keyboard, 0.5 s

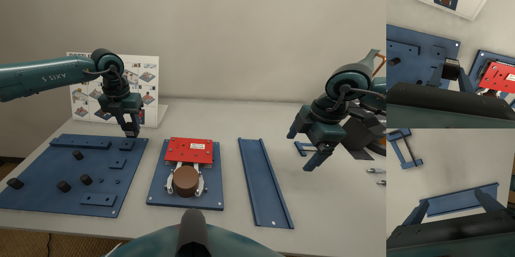R 311 342 287, 0 100 0, -9 0 -100, 110. L -213 340 386, 0 100 0, 100 0 -8, 35. Base. Head 0 42. Camera 1279, 0 67 74, 100 0 0

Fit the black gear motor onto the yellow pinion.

L> d128 r20 s19 e1 x35
